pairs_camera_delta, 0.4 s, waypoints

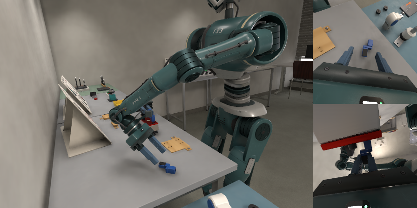R -37 44 936, 44 37 -82, 90 -18 40, 17. L 8 187 672, 70 71 -6, -37 29 -88, 66. Base. Camera 421, -7 -96 -28

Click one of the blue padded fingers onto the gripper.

R: position x=+0 y=-4 z=-1 rotation rx=+0.9 ry=+0.1 rz=+0.6 grip=-17 | L: position x=-1 y=+0 z=+0
